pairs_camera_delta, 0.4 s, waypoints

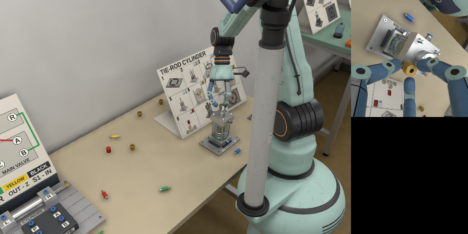R 179 -52 1303, 1 99 16, -65 13 -75, 26, tips 0 -22 146, 18 11 146, -18 11 147. Base. Camera 916, 0 -79 -61

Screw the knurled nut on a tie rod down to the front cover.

position x=+0 y=+2 z=+1 rotation rx=-0.3 ry=-39.3 rz=-6.5 grip=-9 thumb thumb_x=+0 thumb_y=+4 thumb_z=+0 index index_x=-4 index_y=-3 index_z=+0 middle middle_x=+5 middle_y=-3 middle_z=+0
